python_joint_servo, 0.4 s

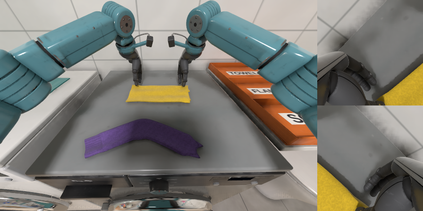R joints 124 16 -76 62 75 -93 44, 707 -106 37, -25 0 -97, 97 0 -25, 32, tips 15 23 124, 21 70 125, 4 70 125. L joints 125 13 -78 58 76 -92 43, 715 95 37, -24 0 -97, -97 0 24, 32, tips 15 -24 124, 21 -70 126, 5 -70 125. Torso joints 56. Base. Head 0 40. Camera 283 0 259, 76 0 -65, 0 -100 0
right.servo_j([2.171, 0.274, -1.332, 1.080, 1.306, -1.631, 0.770])
right.gripper.move(0.032)
right.move_thumb(0.015, 0.023, 0.124)
right.move_index(0.021, 0.070, 0.125)
right.move_middle(0.004, 0.070, 0.125)
left.servo_j([2.188, 0.229, -1.364, 1.012, 1.321, -1.599, 0.755])
left.gripper.move(0.032)
left.move_thumb(0.015, -0.024, 0.124)
left.move_index(0.021, -0.070, 0.126)
left.move_middle(0.005, -0.070, 0.125)
torso.move(0.056)
base.move(0.000, 0.000, 0.000)
head.move(0.000, 0.701)

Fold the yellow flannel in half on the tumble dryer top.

right.servo_j([2.246, 0.312, -1.367, 1.167, 1.300, -1.591, 0.826])
right.move_index(0.022, 0.070, 0.125)
left.servo_j([2.249, 0.261, -1.367, 1.087, 1.296, -1.579, 0.797])
left.gripper.move(0.031)
left.move_middle(0.004, -0.071, 0.126)
head.move(0.002, 0.701)
